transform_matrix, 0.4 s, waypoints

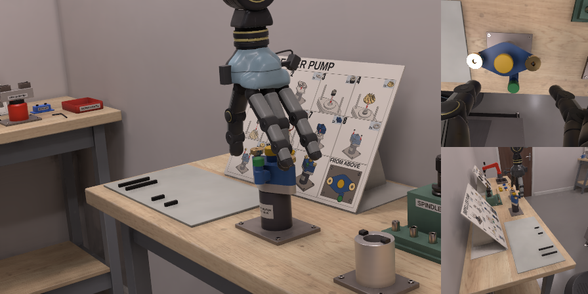R 647 -484 1019, 0 0 -100, 26 -96 -1, 114, tips 0 -68 183, 30 115 165, 0 69 184, -30 116 164. Base. Camera 224 -1652 1334, 28 93 -24, 95 -31 -8
matrix: 0.965 0.263 -0.003 0.647 0.263 -0.965 0.005 -0.484 -0.001 -0.005 -1.000 1.019; gripper: 0.114; thumb: 0.000 -0.068 0.183; index: 0.030 0.115 0.165; middle: 0.000 0.069 0.184; ring: -0.030 0.116 0.164
base: 0.000 0.000 0.000

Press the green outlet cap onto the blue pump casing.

matrix: 0.965 0.263 -0.002 0.635 0.263 -0.965 0.004 -0.485 0.000 -0.004 -1.000 1.084; gripper: 0.152; thumb: 0.000 -0.093 0.176; index: 0.030 0.125 0.157; middle: 0.000 0.091 0.178; ring: -0.030 0.125 0.157
